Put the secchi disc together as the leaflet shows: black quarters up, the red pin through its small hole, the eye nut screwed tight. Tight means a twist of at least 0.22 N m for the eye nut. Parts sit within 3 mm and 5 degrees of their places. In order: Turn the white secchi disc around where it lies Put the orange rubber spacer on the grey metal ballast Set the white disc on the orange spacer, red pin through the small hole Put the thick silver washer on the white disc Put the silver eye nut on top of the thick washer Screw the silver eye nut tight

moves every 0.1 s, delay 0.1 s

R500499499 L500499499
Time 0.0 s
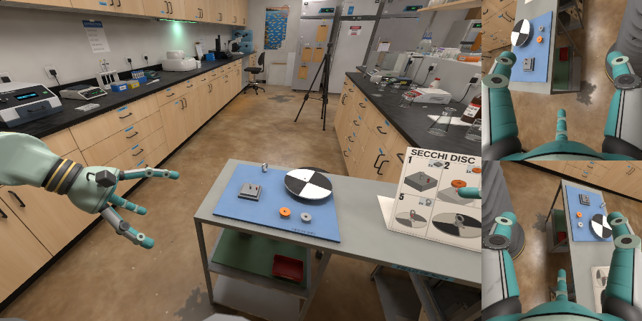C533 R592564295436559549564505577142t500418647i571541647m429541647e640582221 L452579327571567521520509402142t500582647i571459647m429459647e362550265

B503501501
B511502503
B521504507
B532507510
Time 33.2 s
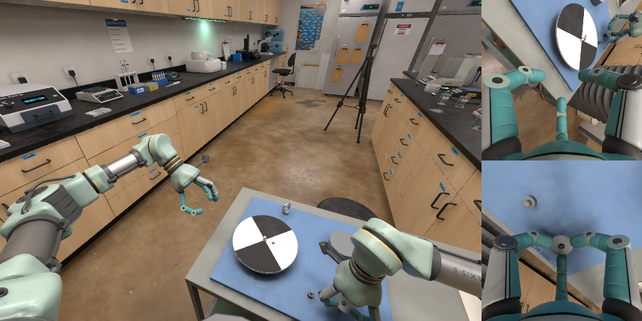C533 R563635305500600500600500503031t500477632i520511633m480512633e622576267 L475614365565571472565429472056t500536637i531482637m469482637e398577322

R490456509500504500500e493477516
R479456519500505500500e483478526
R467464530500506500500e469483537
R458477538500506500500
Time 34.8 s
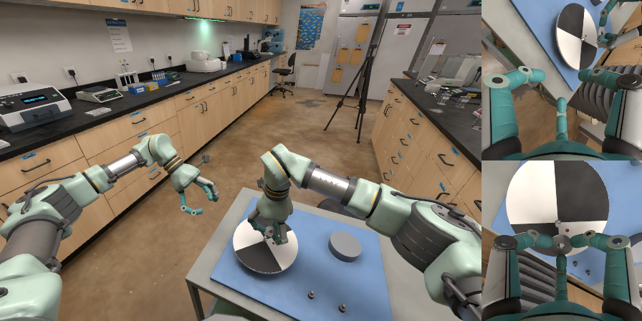C533 R520620345500600500598500482031t500476633i520511632m479511632e575565299 L475614365565571472565429472056t500536637i531482637m469482637e398577322

R493498505
R497498502
hold
hold
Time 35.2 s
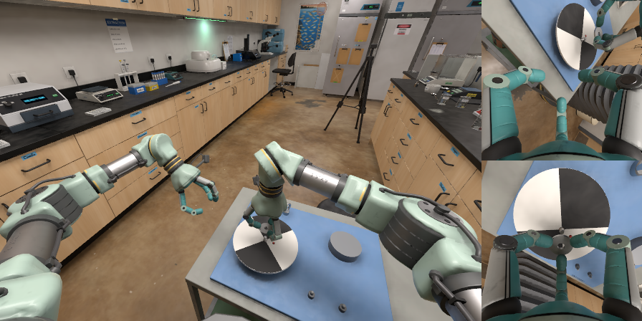C533 R519620346500600500598500482031t500476633i520511632m479511632e572564300 L475614365565571472565429472056t500536637i531482637m469482637e398577322

hold
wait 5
R501506499
R501513499
R501521499
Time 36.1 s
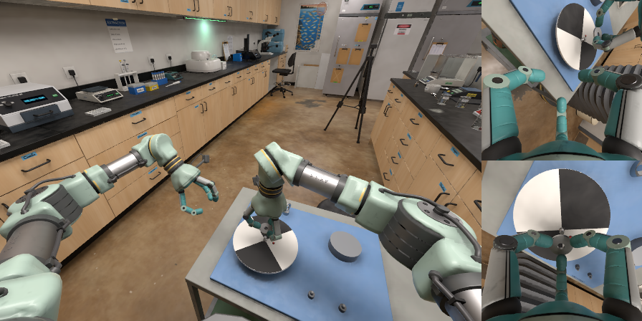C533 R519622346500600500598500482031t500476633i520511632m479511632e572566300 L475614365565571472565429472056t500536637i531482637m469482637e398577322

R501524498
R501521498
R501516499
R501512499
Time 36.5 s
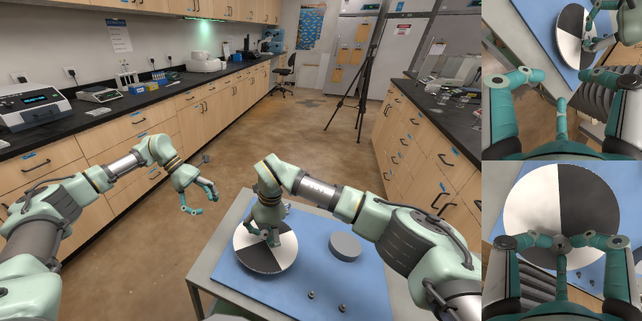C533 R519629346500600500598500482031t500476633i520511632m479511632e572570299 L475614365565571472565429472056t500536637i531482637m469482637e398577322

R500511499
R500509498
R500507498
hold
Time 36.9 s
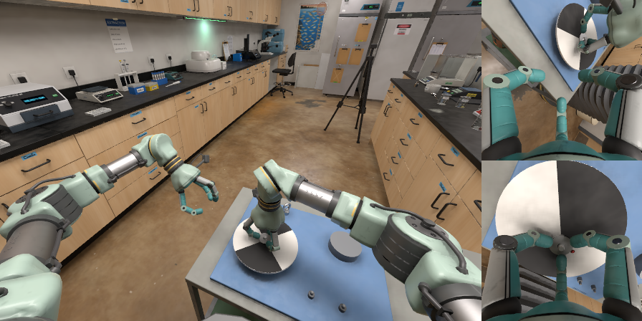C533 R519633346500600500598500482031t500476633i520511632m479511632e572573299 L475614365565571472565429472056t500536637i531482637m469482637e398577322

hold
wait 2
Rt500502499i497498498m504497498 Lt500496496i496502496m503502496
Rt500500499i499500500m501500500 Lt500496498i496502499m503503499
Rt500498500i501501500m499501500 Lt500492498i490506497m510506497
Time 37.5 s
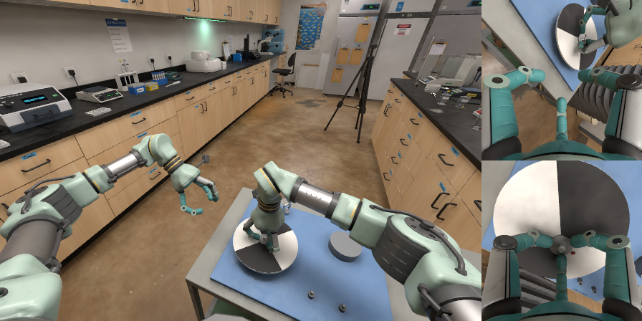C533 R519633346500600500598500482031t500476633i520511632m479511632e572573299 L475614365565571472565429472052t500534635i529483635m471483635e398577322

Rt500497500i503502500m497502500 Lt500499498i499501498m501501498
Rt500495500i504502500m496502500 Lt500498500i497502498m503502498
Rt500492501i508505501m493504501 Lt500504501i503498499m497498499
Lt500502500
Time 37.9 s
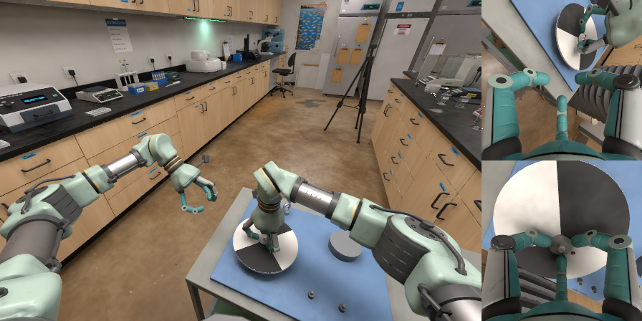C533 R519633346500600500598500482038t500472632i523513632m477513632e572573299 L475614365565571472565429472043t500531634i525485633m475486633e398577322

Rt500496501i505503501
Lt500499498
hold
R501495498 L503498499499498501500
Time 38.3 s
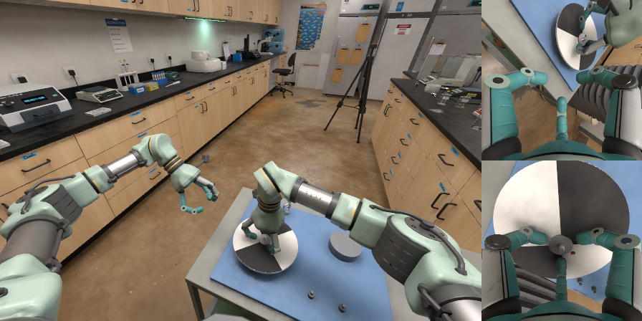C533 R519633346500600500598500482049t500467634i528516633m472516633e572573299 L475614365565571472565429472047t500532633i527484633m473484633e398577322

R501488498 L507499500498496503500
R501478498501500500500e501492501 L517499502495491508500
R502469498504500499500 L529500504491485514500
R511464496507500498500 L542501507488476521500
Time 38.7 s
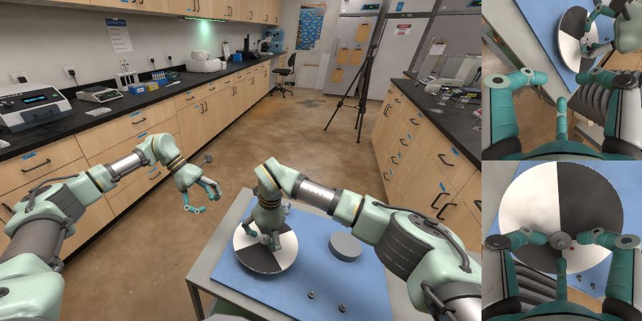C533 R520626346501600502598500482049t500467634i528516633m472516633e573570299 L481614366561575474575435486047t500531633i527484633m473484633e402577324

R526462493511500497500 L554502511485468527500
R542466490514500496500 L563502513485461530500
R554474487516500496500 L569503514486457531500
R560482486517500496500e560484475 L570503514488454530500
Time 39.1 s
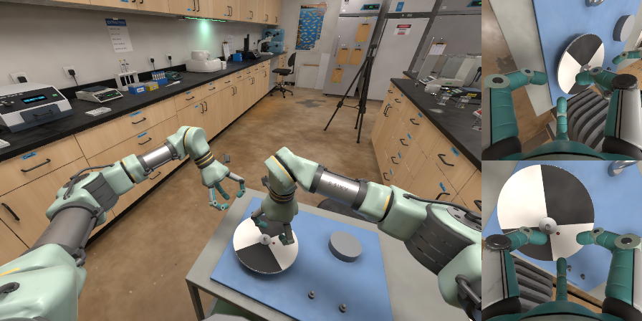C533 R533616344505598519598499482049t500467634i528516633m472516633e587564295 L501616371542589482588465532047t500531633i527484633m473484633e420575335

R562486485516500495500e560488470 L569503514491452529500
R562488485516500495500 L567503513494451527500
R563488485516500495500e554490463 L564503512497453525500
R561489485516501495500e553489459 L559503511500456522500
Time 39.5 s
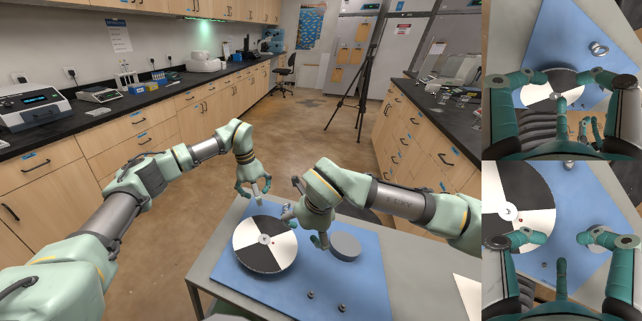C533 R551612341509593535598497481049t500467634i528516633m472516633e607560285 L520618376523597490568492573047t500531633i527484633m473484633e448570342

R559489486515500496500e548490458 L553503510502460520500e590486494
R554489487514500496500e542496458 L546504509503465516500
R549491488512500496500 L539506507504470513500
R542491490511500497500 L531508505503479509500
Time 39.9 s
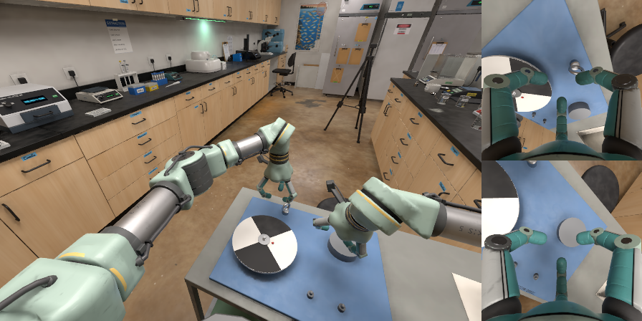C533 R570609337513585550598496481049t500467634i528516633m472516633e622557271 L535620381504600497532501595047t500531633i527484633m473484633e475566340

R536492491510500497500 L522510504503488505500
R531494492508500497500 L514511502
R525494494507500498500 L506510501
R519495495505500498500 L502507499
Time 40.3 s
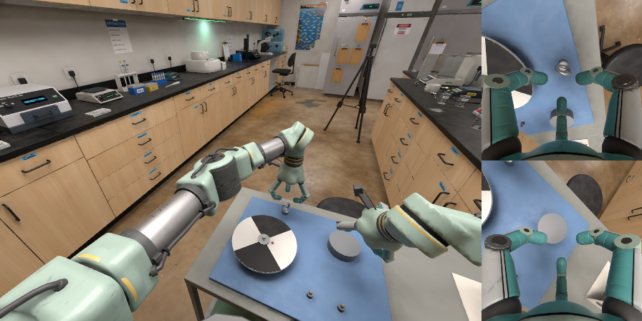C533 R582607335516579559598495480049t500467634i528516633m472516633e629558260 L542624382500600500522500598047t500531633i527484633m473484633e488565336

R514496497504500499500
R509497497503500499500
hold
R501498499
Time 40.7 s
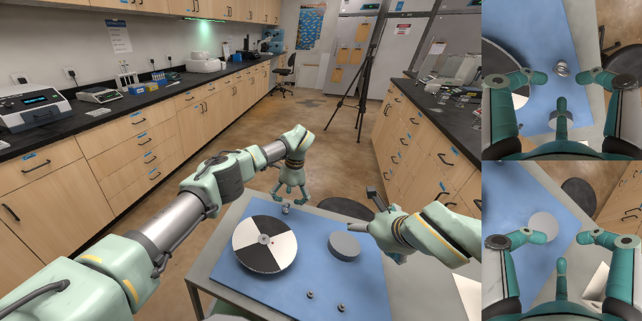C533 R586606335516577562598495480049t500467634i528516633m472516633e632559256 L542625382500600500522500598047t500531633i527484633m473484633e488566336

hold
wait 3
R498498500 L496499498
R497498500
hold
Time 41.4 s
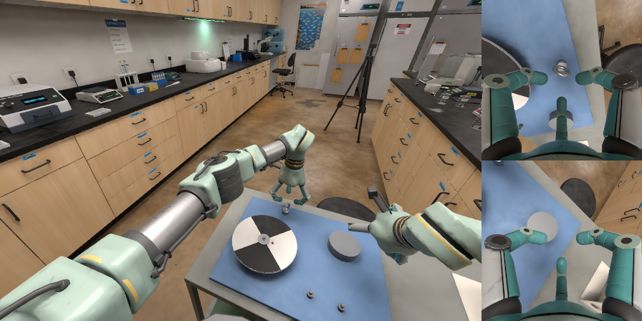C533 R586606335516577562598495480049t500467634i528516633m472516633e632559256 L542625382500600500522500598047t500531633i527484633m473484633e487566336

L497499499
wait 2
L498498498
L498500498
L499506499
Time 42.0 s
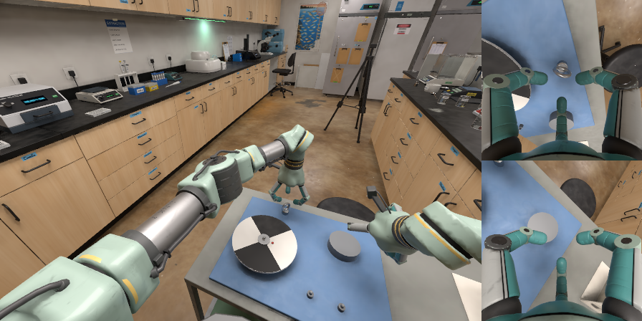C533 R586606335517577562598495480049t500467634i528516633m472516633e632559256 L542625382500600500522500598047t500531633i527484633m473484633e487566336

L499514500
L500522499
L499527498
L499529498500500500500
